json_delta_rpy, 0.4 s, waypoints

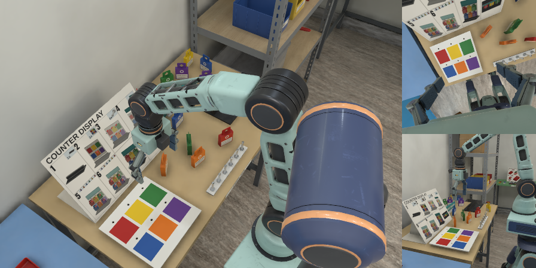R 429 57 1095, 0 0 -100, 0 -100 0, 138. Base. Camera -49 456 2018, 38 -49 -79, -79 -62 0

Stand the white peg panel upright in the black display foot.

{"arm": {"position": {"x": -0.5, "y": 0.1, "z": 0.2}, "rotation": {"roll": 0.1, "pitch": 0.0, "yaw": 0.0}}, "base": {"forward": 8.4, "left": 49.6, "turn_left": 2.7}}
